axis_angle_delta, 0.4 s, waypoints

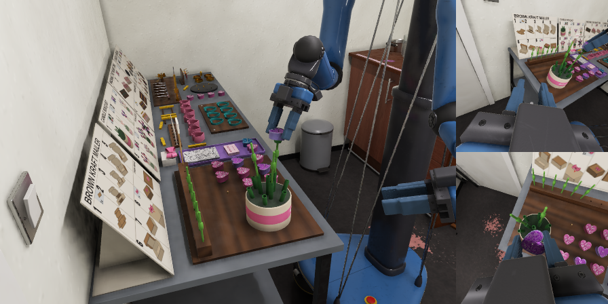R 497 111 266, 50 21 -84, 37 -93 -1, 42. L 451 450 256, 70 -63 -34, -67 -74 0, 30. Base. Camera 899 829 660, -30 -83 -48, -93 37 -6

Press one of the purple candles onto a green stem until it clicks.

right position: 0.0 0.0 0.5; rotation: -0.52 0.85 -0.01 0.2; gripper: 3.2
left position: 0.0 0.0 0.0
base: 0.0 0.0 0.0
